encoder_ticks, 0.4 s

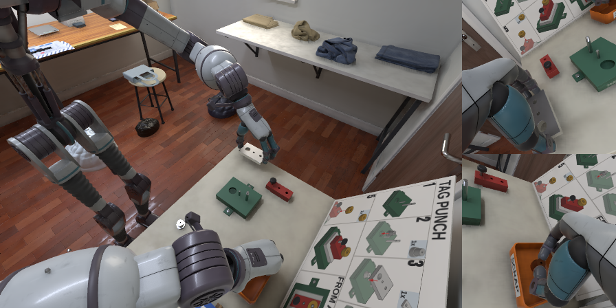R joints 69 43 -69 92 63 -49 4, 753 -132 35, 0 0 -100, 75 66 0, 4, tips 24 40 133, 27 73 135, 9 56 78. L joints 34 49 -34 120 31 -68 34, 616 222 51, 4 -1 -100, -97 22 -4, 89, tips 22 -4 153, 30 -112 155, 5 -113 155. Torso joints 536. Base. Camera 750 -295 607, -26 62 -74, 91 42 3
2837,2536,1261,3091,2760,1485,2096,4,24,40,133,27,73,135,9,56,78,2437,2606,1656,3408,2406,1270,2436,89,22,-4,153,30,-112,155,5,-113,155,536,0,0,2048

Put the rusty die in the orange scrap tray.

2830,2533,1259,3083,2756,1494,2092,0,25,46,131,28,68,132,9,56,78,2437,2607,1656,3408,2406,1269,2436,74,22,-25,153,30,-100,155,6,-107,155,537,0,0,2048
